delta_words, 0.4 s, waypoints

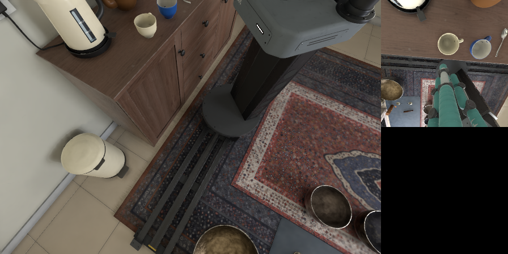R -157 256 583, 0 100 1, -31 -1 95, 25. Base. Camera 1297, 0 93 37, 100 0 0

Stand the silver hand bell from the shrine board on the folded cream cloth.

R right 0 tipnear 1 B576565598
